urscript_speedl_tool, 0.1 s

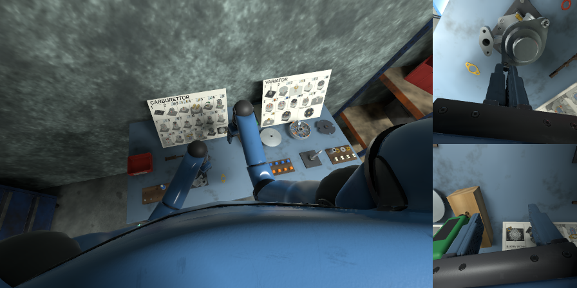R 103 736 414, 0 100 0, -92 0 -39, 70. L -70 794 268, 0 100 0, -67 0 74, 8. Base. Camera 930, 0 89 46, 100 0 0

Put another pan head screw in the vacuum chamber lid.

speedl(in_tool([0.000, 0.000, 0.000, 0.00, 0.00, 0.00]), a=5) # right
rq_move(65) # right
speedl(in_tool([-0.002, 0.002, -0.009, 0.00, 0.00, 0.00]), a=5) # left
rq_move(255) # left
set_base([0.000, 0.000, 0.00])
